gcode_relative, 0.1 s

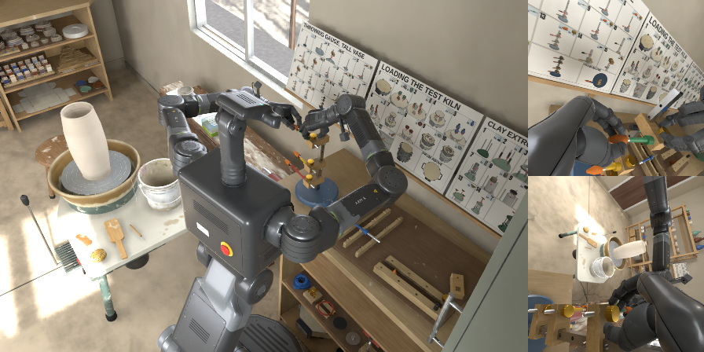R 475 105 311, 34 29 -89, -65 76 -1, 26, tips 15 27 124, 23 69 126, 6 67 125, -9 41 56, -22 41 52. L 502 218 284, -24 -91 -34, -97 26 0, 8, tips 14 -35 125, 24 -57 125, 6 -59 126, -10 -43 56, -22 -42 51. Base. Camera -604 -685 1315, 53 51 -67, 69 -72 0

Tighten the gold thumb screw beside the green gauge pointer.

T1 G91 G1 X0.0 Y0.0 Z0.0 A0.2 B0.0 C5.6 S22.5
T1 M100 (thumb) -0.2 2.0 1.0
T1 M100 (index) -0.2 -2.4 0.1
T1 M100 (ring) -0.5 -0.5 5.1
T1 M100 (little) 0.4 -1.0 3.9
T2 G91 G1 X0.0 Y0.0 Z0.0 A0.0 B0.0 C0.0 S0.0
